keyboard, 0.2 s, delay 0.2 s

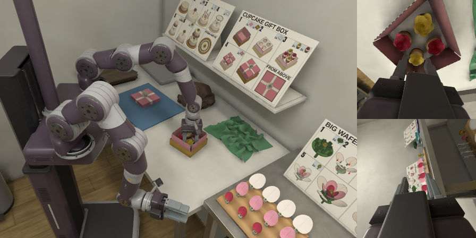R 66 863 544, 95 0 -32, 0 100 0, 47. L 103 919 981, 0 100 0, 100 0 7, 46. Base. Camera 983, 3 62 78, 100 -5 0

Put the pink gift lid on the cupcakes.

L> r8 x1
